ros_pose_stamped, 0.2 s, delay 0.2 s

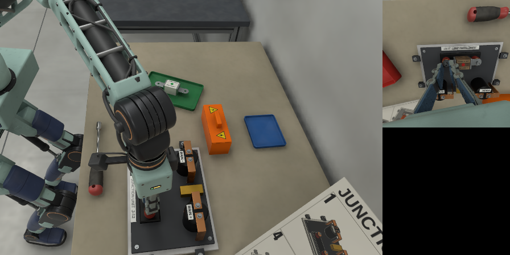R 520 -348 84, 0 0 -100, -36 93 0, 16. Camera 555 -620 674, 7 63 -77, 100 0 9
pose: {position: {x: 0.5198, y: -0.3476, z: 0.0841}, orientation: {x: -0.185, y: 0.983, z: 0.002, w: 0.003}}
gripper: {position: 0.0164}

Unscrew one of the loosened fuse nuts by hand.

pose: {position: {x: 0.5195, y: -0.3476, z: 0.0845}, orientation: {x: 0.242, y: 0.970, z: 0.001, w: 0.001}}
